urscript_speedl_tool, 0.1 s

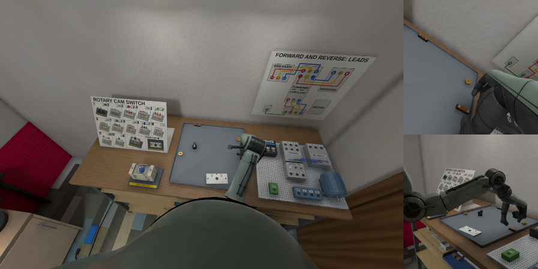R 229 798 500, 0 100 -1, 24 1 97, 37, tips 20 18 139, 20 95 141, 8 52 90, -14 48 80. Base. Camera 833, 0 79 61, 100 0 0

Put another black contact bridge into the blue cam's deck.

speedl(in_tool([0.000, 0.000, 0.000, 0.00, 0.00, 0.00]), a=5)
rq_move(188)
set_thumb([0.004, 0.023, -0.026])
set_index([-0.007, 0.015, 0.029])
set_middle([0.000, 0.000, 0.000])
set_ring([0.000, 0.000, 0.000])
set_base([0.000, 0.000, 0.00])
